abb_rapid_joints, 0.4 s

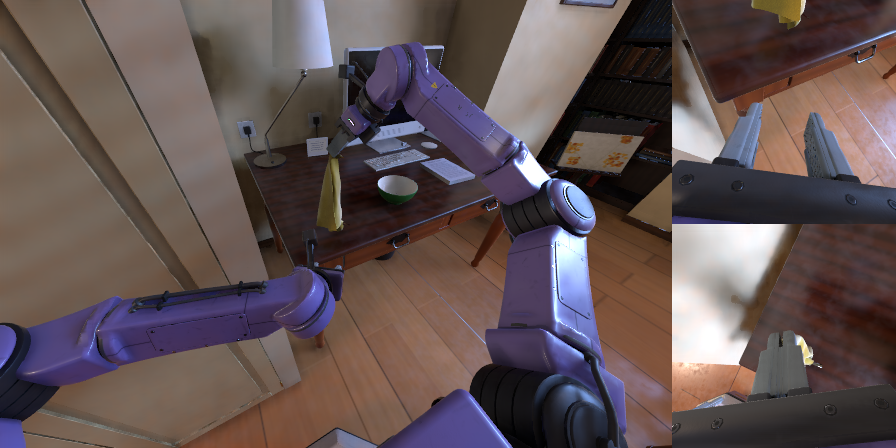R joints 117 57 96 84 74 96 -29, 602 -273 292, 54 34 -77, 53 -85 -1, 2. L joints 96 8 89 113 21 86 54, 432 -167 79, 63 -45 -63, -58 -81 0, 44. Torso joints 539. Camera 126 -38 504, 68 -34 -65, -45 -89 0
T_ROB_R: MoveAbsJ [117.1,56.8,96.2,84.5,74.4,96.2,-28.5], vmax, fine, tool0;
T_ROB_R: g_MoveTo 1.8;
T_ROB_L: MoveAbsJ [95.8,8.2,89.0,113.4,20.8,86.1,53.5], vmax, fine, tool0;
T_ROB_L: g_MoveTo 44.0;
Set_torso [538.8];

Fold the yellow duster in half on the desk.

T_ROB_R: MoveAbsJ [121.9,53.6,92.1,87.7,62.5,100.8,-5.2], vmax, fine, tool0;
T_ROB_R: g_MoveTo 0.0;
T_ROB_L: MoveAbsJ [95.8,8.5,88.9,114.0,20.8,86.2,53.6], vmax, fine, tool0;
